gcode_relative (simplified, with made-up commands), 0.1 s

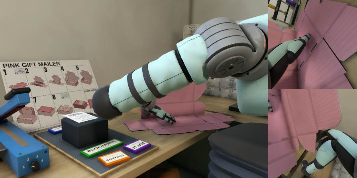R 452 -211 981, -22 -27 -94, 96 11 -26, 39, tips 12 4 97, 13 75 97, 5 37 62. L 495 46 788, 26 -9 -96, 19 98 -4, 25, tips 47 -87 63, 23 -120 81, 4 -129 85. Base. Camera -206 660 1118, 81 -56 -17, -57 -82 1

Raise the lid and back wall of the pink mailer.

T1 G91 G1 X-11.9 Y2.5 Z-2.2 A-1.2 B0.9 C1.6 S38.7
T1 M100 (index) -0.4 -0.5 1.0
T2 G91 G1 X-0.3 Y-0.2 Z0.2 A0.0 B0.0 C0.0 S9.7
